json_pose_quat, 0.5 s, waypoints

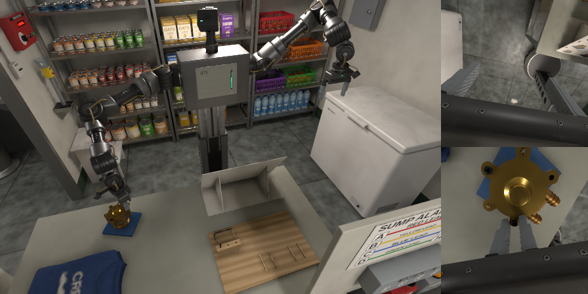R 460 -550 120, 0 0 -100, -88 -47 0, 16. L 371 518 482, 0 0 -100, 0 -100 0, 110. Base. Camera 1245 -260 1023, -76 18 -63, 26 97 -4
{"right": {"position": [0.460, -0.550, 0.120], "rotation": [0.000, -0.858, 0.514, 0.002], "gripper": 0.016}, "left": {"position": [0.371, 0.518, 0.482], "rotation": [0.000, -1.000, 0.000, 0.000], "gripper": 0.110}, "base": [0.000, 0.000, 0.000]}

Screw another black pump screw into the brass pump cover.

{"right": {"position": [0.460, -0.551, 0.121], "rotation": [0.000, -1.000, 0.005, 0.001]}}
